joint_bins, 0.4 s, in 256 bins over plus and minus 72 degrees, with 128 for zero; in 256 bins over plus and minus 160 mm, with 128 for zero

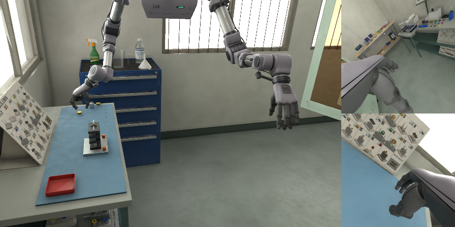R joints -47 21 91 -31 -49 115, 93 -493 87, 0 0 -100, 22 -97 0, 42, tips 15 19 124, 23 76 125, 5 75 125, -11 40 66, -27 37 60. L joints 21 21 78 22 -63 -5, 593 425 269, 0 0 -100, -100 0 0, 96, tips 15 12 123, 26 -105 124, 5 -106 125, -16 -106 122, -40 -102 103. Torso joints 777. Base. Camera 1528 0 703, -91 2 -41, 0 100 3

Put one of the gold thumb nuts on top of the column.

121 133 110 115 148 151 112 128 128 128 128 128 128 128 128 128 128 128 128 128 128 128 128 128 128 128 128 128 255 128 128 128 128 128 128 128 128 128 128 128 128 128 128 128 128 128 128 128
